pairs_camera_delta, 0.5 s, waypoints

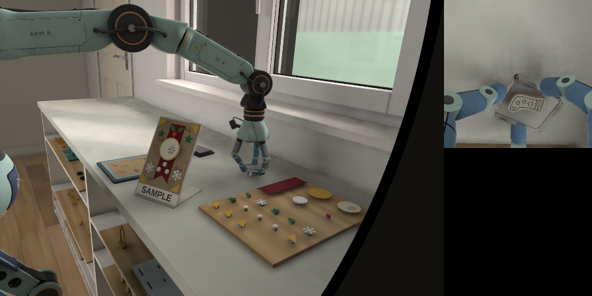R 88 59 953, -2 95 32, 99 -3 16, 44, tips 0 -21 145, 29 17 145, -30 18 146. Base. Camera 373, 4 -95 -31

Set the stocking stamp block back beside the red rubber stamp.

position x=+0 y=+5 z=+1 rotation rx=+0.1 ry=+0.0 rz=-0.2 grip=-15 thumb thumb_x=-1 thumb_y=+8 thumb_z=-3 index index_x=-30 index_y=-8 index_z=-12 middle middle_x=+32 middle_y=-8 middle_z=-13 | base forward=+0 left=+0 turn_left=+0.0
